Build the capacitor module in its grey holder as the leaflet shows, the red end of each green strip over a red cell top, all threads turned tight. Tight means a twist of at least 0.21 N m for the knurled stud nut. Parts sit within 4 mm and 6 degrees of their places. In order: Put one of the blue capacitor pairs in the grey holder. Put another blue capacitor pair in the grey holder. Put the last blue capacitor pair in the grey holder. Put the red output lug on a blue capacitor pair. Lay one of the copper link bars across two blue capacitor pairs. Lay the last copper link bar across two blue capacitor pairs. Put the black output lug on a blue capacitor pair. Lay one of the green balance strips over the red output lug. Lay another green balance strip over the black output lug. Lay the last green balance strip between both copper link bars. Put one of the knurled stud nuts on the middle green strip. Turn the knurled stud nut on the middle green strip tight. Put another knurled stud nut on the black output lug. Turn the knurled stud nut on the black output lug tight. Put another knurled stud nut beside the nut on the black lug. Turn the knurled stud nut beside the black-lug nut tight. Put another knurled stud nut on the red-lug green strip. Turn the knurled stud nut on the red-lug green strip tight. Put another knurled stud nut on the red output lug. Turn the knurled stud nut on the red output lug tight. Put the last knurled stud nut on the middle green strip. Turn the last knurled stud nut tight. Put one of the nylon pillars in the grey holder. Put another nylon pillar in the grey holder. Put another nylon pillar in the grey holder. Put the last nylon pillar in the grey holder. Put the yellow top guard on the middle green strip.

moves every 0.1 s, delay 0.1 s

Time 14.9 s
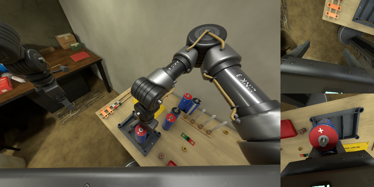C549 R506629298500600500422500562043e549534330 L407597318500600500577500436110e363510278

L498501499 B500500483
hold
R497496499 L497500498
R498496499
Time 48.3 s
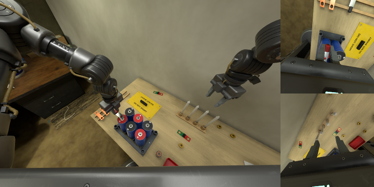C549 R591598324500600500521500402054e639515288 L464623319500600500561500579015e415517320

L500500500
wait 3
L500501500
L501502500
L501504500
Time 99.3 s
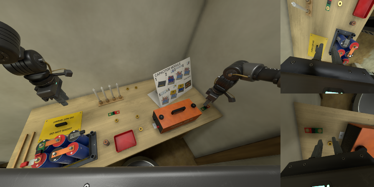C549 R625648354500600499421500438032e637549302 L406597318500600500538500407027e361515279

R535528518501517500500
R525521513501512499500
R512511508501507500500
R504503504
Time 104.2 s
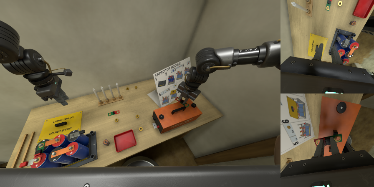C549 R561625340500600501581500441020e609528320 L406597318500600500538500407027e362514279

R435495486500451500500
R435495485499451500500e442490519
R437495485499452500500e440490515
R436494485500451501500e439490510
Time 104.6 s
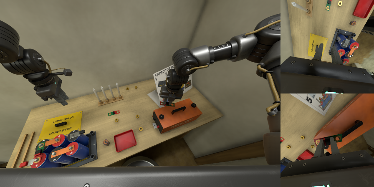C549 R535623334501600500600499505020e585525328 L406597318500600500538500407027e362514279

R436494486500451501500e439491506
R438495486500453500500
R444495487500458500500
R457497490500467500500
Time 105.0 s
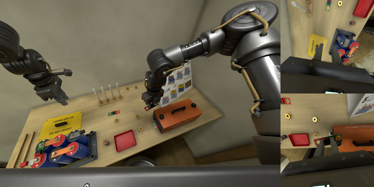C549 R510621327500600500575500567020e561522328 L407597318500600500538500407027e362514279

R474498494500479501500
R489499497500490501500
hold
hold
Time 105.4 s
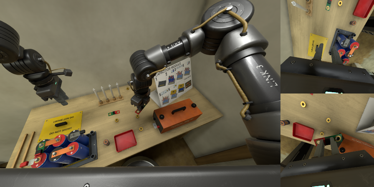C549 R500621325500600500555500584020e554521328 L407597318500600500538500407027e362514279

hold
hold
B500500505
B500500514
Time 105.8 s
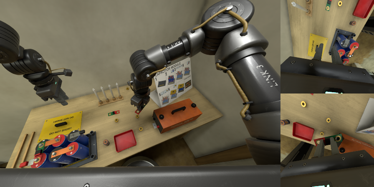C549 R500621325500600500555500584020e554521328 L407597318500600500538500407027e362514278

B500500525
R499499500 L499500499 B500500535
B500500545
L498500499 B500500554
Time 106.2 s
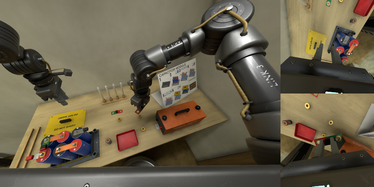C549 R500621325500600500555500583020e552521328 L406597318500600500538500407027e360514276

R498500499 L499500499 B500500562
B500500568
B500500574
L499500499 B500500577
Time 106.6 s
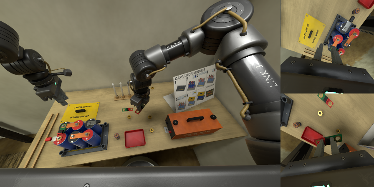C549 R500621325500600500555500583020e551521329 L406597317500600500538500407027e360514275

R500500500500499500500 B500500581
B500500584
L500499499 B500500585
R500499499 B500500584
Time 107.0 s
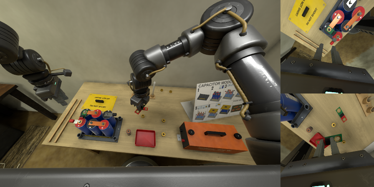C549 R500621325500600500554500584020e551521329 L406597317500600500538500407027e360514274

B500500582
B500500580
B500500575
B500500568
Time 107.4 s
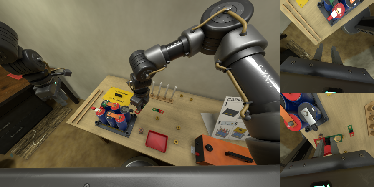C549 R500620325500600500554500584020e551521329 L406597317500600500538500407027e360514275

B500500561
B500500552
R502500500 L502500500 B500500544
B500500535
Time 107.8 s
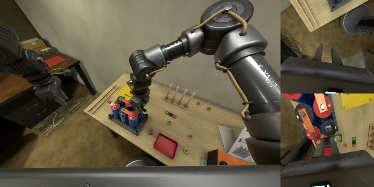C549 R500620325500600500554500584020e553521328 L406597317500600500538500407027e361514276

B500500525
L501499501 B500500515
R502500500500501500500 L502499501
hold
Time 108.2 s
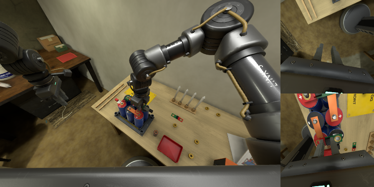C549 R500621325500600500554500584020e554521328 L406597318500600500538500407027e362514279

hold
hold
hold
hold
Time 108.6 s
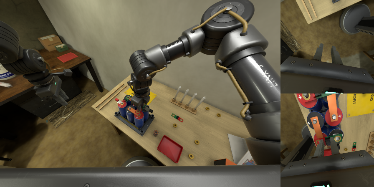C549 R500621325500600500555500583020e554521328 L406597318500600500538500407027e361514279

R503505498500501500500
R505509497
R505508498
R502504500
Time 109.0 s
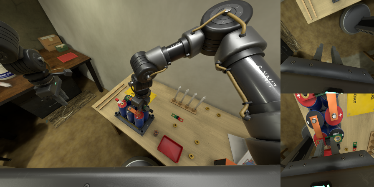C549 R501623324500600500556500583020e555523328 L407597318500600500538500407027e362514279

hold
hold
hold
hold
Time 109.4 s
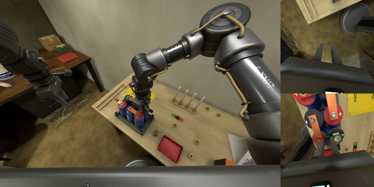C549 R502623325500600500556500583020e555523328 L407597318500600500538500407027e362514279

hold
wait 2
R501501499500501500500
R501502499500502500500
R501504499500502500500
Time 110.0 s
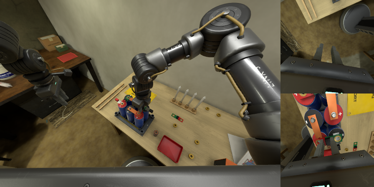C549 R502624324500600500557500582020e555524329 L407597318500600500538500407027e362514279

R501505500
R500506500
R500506500
R500505499
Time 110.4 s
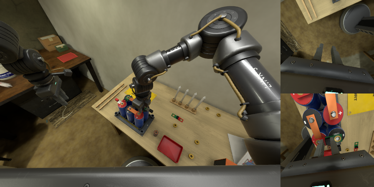C549 R502626324500600500558500582020e555526329 L407597318500600500538500407027e362514279

R500505499
R500506500
R500506500
hold
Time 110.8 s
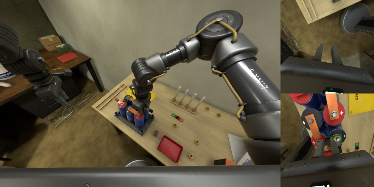C549 R502628324500600500558500582021e554527330 L407597318500600500538500407027e362514279

hold
R500500500
hold
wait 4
R500500500500500500510
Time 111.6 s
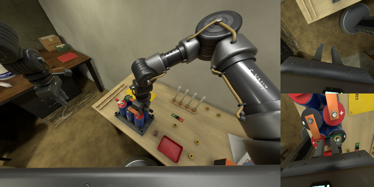C549 R502628324500600500558500582020e554527330 L407597318500600500538500407027e362514279

R500500500500500500504
hold
hold
R501496499
R507486500
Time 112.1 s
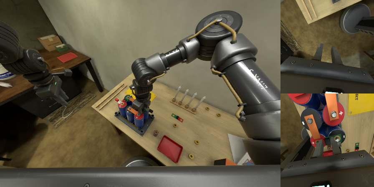C549 R502628324500600500558500582024e555527329 L406597318500600500538500407027e362514279

R519478502
R538480504
R554488506500501500500
R561499507
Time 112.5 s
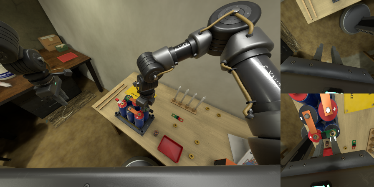C549 R512621326500600500558500582024e569521329 L407597318500600500538500407027e362514279

R560510508e555505495
R556522507e549514495
R553531506e546521495
R549537505500501500500e543527495
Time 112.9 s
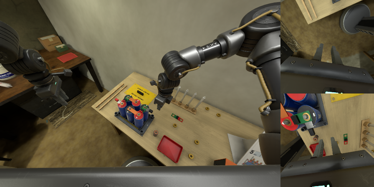C549 R535626329500600500558500581024e590526327 L406597318500600500538500407027e361514279

R548540506
R548541506
R547541505e542540488
R545540505e541539485
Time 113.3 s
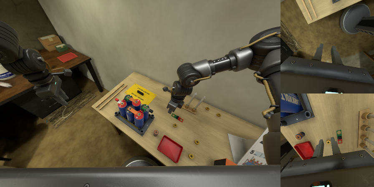C549 R555642332499600500559500581024e606540324 L406597318500600500538500407027e361514279

R541536505500501500500e536539483
R533528504e527529485
R522518503e518519490
R510509502
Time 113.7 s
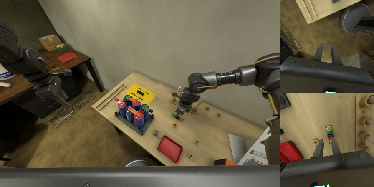C549 R570656334499600499560501580024e618552318 L406597318500600500538500407027e361514279

hold
R500500500
hold
hold
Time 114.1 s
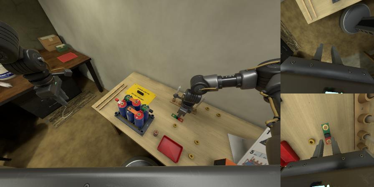C549 R572657334499600500560500580024e619553318 L407597318500600500538500407027e362514279

hold
R499509500500500499510
R499519500
R500526500
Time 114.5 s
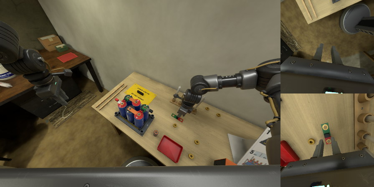C549 R571659334500600500560500580028e618555319 L406597318500600500538500407027e361514279

R501525500
R500518500
R500511499
R500505500
